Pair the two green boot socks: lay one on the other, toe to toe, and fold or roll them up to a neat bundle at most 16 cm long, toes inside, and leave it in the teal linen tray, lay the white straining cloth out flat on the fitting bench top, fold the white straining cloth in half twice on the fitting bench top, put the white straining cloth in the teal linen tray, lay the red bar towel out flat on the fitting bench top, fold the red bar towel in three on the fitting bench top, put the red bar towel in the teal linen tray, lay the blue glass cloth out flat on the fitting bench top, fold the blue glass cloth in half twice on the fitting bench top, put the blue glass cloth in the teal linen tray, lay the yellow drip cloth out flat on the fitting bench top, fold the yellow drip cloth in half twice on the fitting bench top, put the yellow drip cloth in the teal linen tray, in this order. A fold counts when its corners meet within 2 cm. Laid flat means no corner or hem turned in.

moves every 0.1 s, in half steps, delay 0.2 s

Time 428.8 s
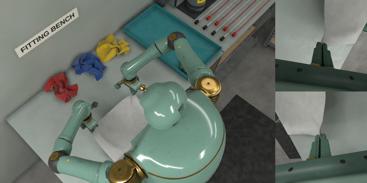C561 R500869449511599491427514567002e561774469 L443868393508599490570487430002e435793332

R474526535 L472522536504498502500
R480522530504500502500 L480516527502498503500
R490516523 L488508517
R497510512 L496502508
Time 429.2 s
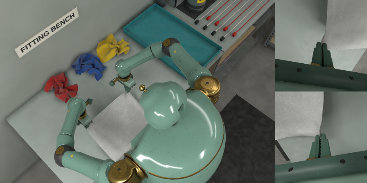C561 R491874457509599492427513567002e555781466 L435874402507599491571489430002e440796339

L502500503
hold
hold
hold
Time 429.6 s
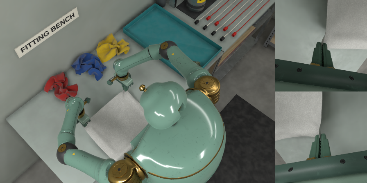C561 R489876460509599493427511567002e553783464 L432876404506600492571490430002e441797341

hold
R506502501
R504502499 L504498495
hold
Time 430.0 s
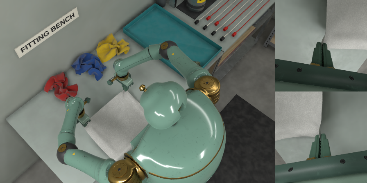C561 R489876460509599493427511567002e553783464 L432876404506600492571490430002e441797341

L503498498
R507502500
hold
hold
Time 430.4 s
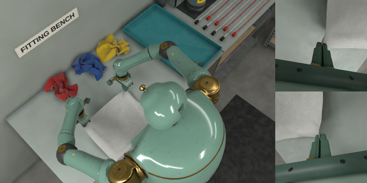C561 R489876460509599493427511567002e553783464 L432876403506600492571490430002e441797341

hold
R507500502
Re448504474 Le493512488
R506500501 L504496499
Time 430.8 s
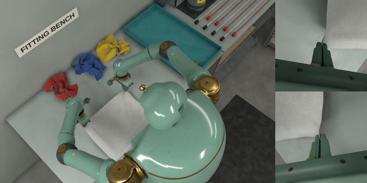C561 R489876460509599493427511567002e553783464 L432876403506600492571490430002e441797341

Re453512480 L504498499500500500500e485518484
Re455516484 Le482520483
R507504502500500500500e455518486 Le481524484
Re453516488 Le478520484
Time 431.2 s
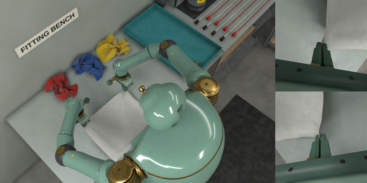C561 R488876459509599493427511567002e553782465 L432876403506600493571491430002e439799340

Re454518489 L504498499e478524484
Re454518492 Le477526482
Re454518492 Le477528482
Re452520493 Le477528482
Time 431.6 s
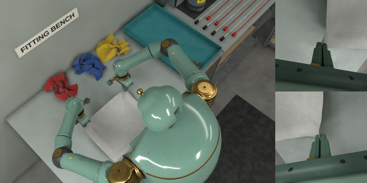C561 R488876460508599493427511567002e554785469 L432876403506600493571491430002e435803338

R504500502e452520493 L504498502e477526482
Re451520492 Le477528482
Re450518493 Le477530482
R507504502e450518493 Le476528481
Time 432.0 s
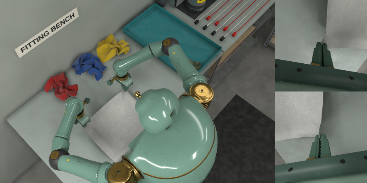C561 R488876459508599493427511567002e556788473 L432875403506600493571491430002e431807338

Re450518493 L506500501e478528481
Re448516491 Le481526482
R506504501e446514488 L504502502e483524480
Re445514487 Le486522481
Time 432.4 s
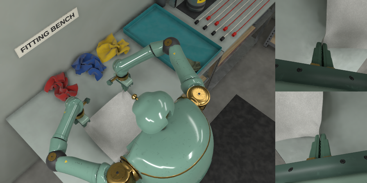C561 R488876459508599493427511567002e557791476 L432875403506600493571491430002e426811338

R505506504e445510487 Le487522480
L506502501
hold
hold
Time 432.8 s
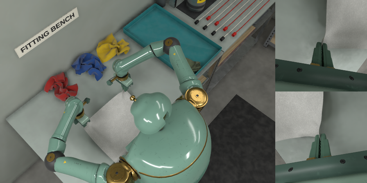C561 R488876459508599493427511567002e557793478 L432876403506600493571491430002e424814338

hold
hold
hold
hold
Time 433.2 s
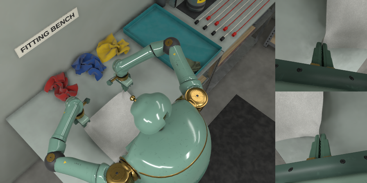C561 R488876459508599493427511567002e557793478 L432876403506600492571491430002e423814338

hold
R500506507 L499504506
R495510516 L494510512
R488516521501500502500 L489518518
R484520525 L484522522501500502500
R479524528 L478522524
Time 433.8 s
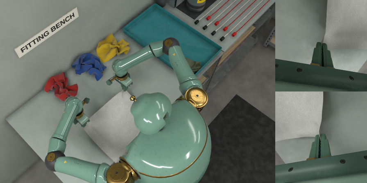C561 R487877461509599493427511567002e556794478 L431877404506600492571490430002e424815339

R474526529 L476520528
R473528530501502502500 L476522531
R474528529 L477524530
R476526528 L477524530
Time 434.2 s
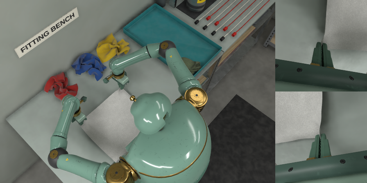C561 R482881466508599493427511567002e552799476 L425881409506600493571491430002e426818343

R477526530504500502500 L476522531502500503500
R476524531505500504500 L476522528
R473522530 L478520527502500503500
R477520530502500503500 L478518524504500505500
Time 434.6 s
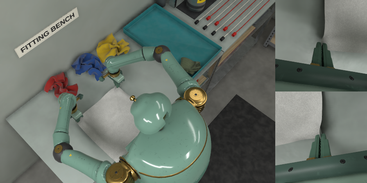C561 R475887473508600494427510568002e545804473 L419887416505600493571491430002e430820350

R484518525 L480514523
R489516518504500502500 L483510518
R496514511 L491506512
R502510503 L498502504
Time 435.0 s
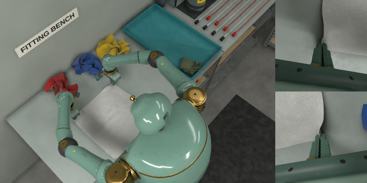C561 R468890479506600494427508568002e539810469 L413891422504600494571493429002e435822357

L504498499
R511506494500498500500
hold
hold
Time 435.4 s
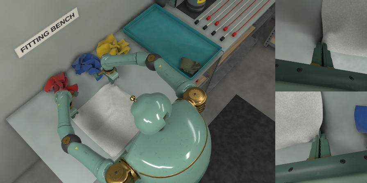C561 R466891481505600496428507569002e536811467 L411892424503600495571494429002e437822360

R507508492504496502514 L504496499504500505514
R505510494508496507517 L501496502506500508517
R505508496509498508500 L500496503509498508500
R503502500509498508509 L500496503509498508509
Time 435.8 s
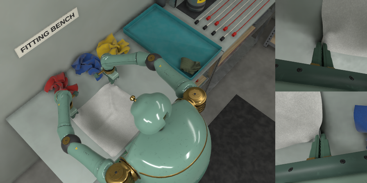C561 R466891481504600496427506568005e536811467 L411892424502600496571496429002e437822360

R501502502509498506500 L501496502509500508500
R502502503509500506500 L501496502508500507500
L503498500504500505500
R508502501502500503500
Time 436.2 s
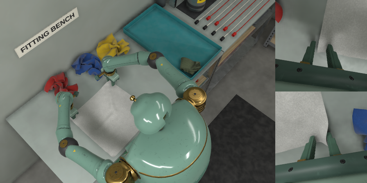C561 R465893481499600502426498567028e539810469 L409891425496600502571505430028e434823356

R507502500
hold
hold
hold
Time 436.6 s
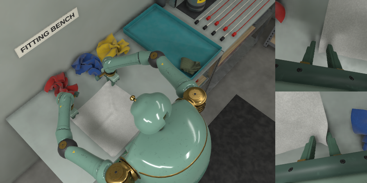C561 R465893481496600505426494567028e540810469 L409891425493600504571507430028e434823355

L505498496
hold
L505500496
hold
hold
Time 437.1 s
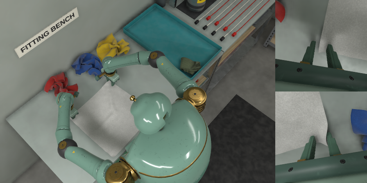C561 R465893481497600505426494567028e540810469 L409891425494600504571507430028e434823355

hold
R497500512504500502500 L495498506502500503500
R485500526508500507500 L484496515506500508500
R480498530511502512500e438512457 L480496523508500511500
R484490529512502513500 L481490522510500513500
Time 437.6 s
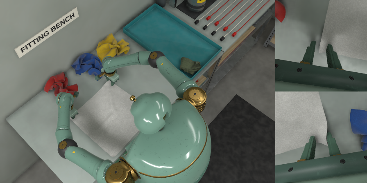C561 R464892482496600506426493567028e539810469 L408892426493600505571508430028e434823355

R492466519510500510500 L494468512509500508500
R504444505504500505505 L504442499505500504505
R512436496500500500500 L511432492500500500500
R515440494498500497504 L514432489496500498504
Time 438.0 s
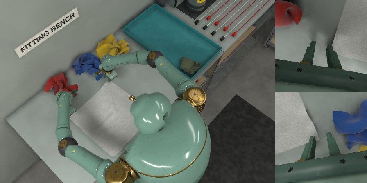C561 R459890488488599512428483567028e538808469 L403889430485598511570518431028e433822356

R524446489496500495500 L518438484495500496500e482470483
R531448482496500495500 L520440477495500494500
R537448480495500494500e467464480 L527442470495500494500
R542448479495500494504 L534444465494500495504
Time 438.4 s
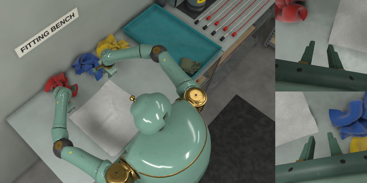C561 R461876486489599511427485567032e543800472 L404875428486599510570517431032e429815353

R546448478495500494500 L534448462494500495500
R552450476495500494507 L533450460494498495505
R556452475495500494500 L535452456492500493500
R556456475495500494500 L538452454494500492500
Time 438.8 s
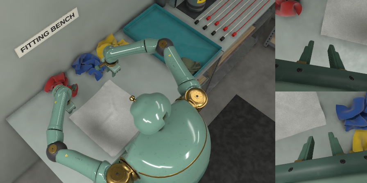C561 R468864481493599508427489567036e550790475 L410863421489599507570513430036e425808346

R554458475495500494500 L536454455495500494500
R551456474495500494503 L535454456494500495503
R549458475 L536452461
R548460477496502495500 L536450465498500497500
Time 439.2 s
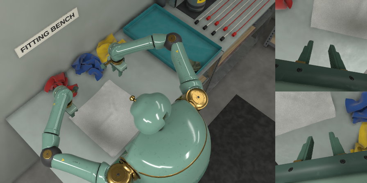C561 R478853475496600505427494568039e560783477 L416853411493600504571508430039e422802339

R549462478e470460480 L536454465498500497500e491500464
R552460479498500497503 L536456461498500497503e490486447
R550458477 L537456462498500497500
R549460475498500497500 L538452464
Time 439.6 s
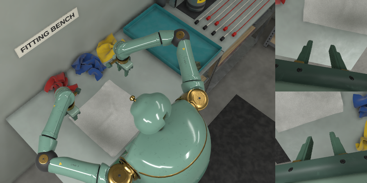C561 R487844469498600503427496568042e568776477 L422843402495600502571505430042e420795333

R550464473 L540454463496500498500
R550466470498500497503 L540458463498500497503
R547468472 L538462464498500497500
R543470478 L535468466
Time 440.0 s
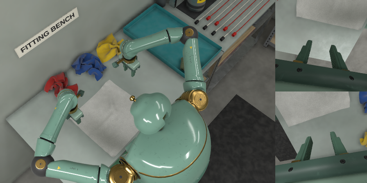C561 R496835463499600502426498568045e577771476 L429834393495600501571504430045e420786326

R536476485 L528476474
R528484491498500497500 L521484484
R519492498 L514492495499500498500
L508498501
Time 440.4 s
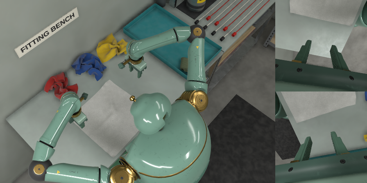C561 R504828457499600502426498568048e585768475 L435827385496600500571503430048e421781320

hold
hold
hold
hold
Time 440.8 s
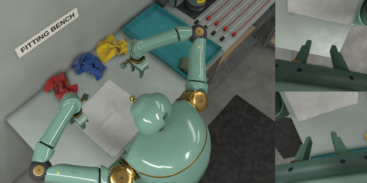C561 R506826456500600501426500568048e586767475 L436826384497600500571502430048e421780320

R506502505 L508498507
R508502507 L509496508
L509496508
hold
hold
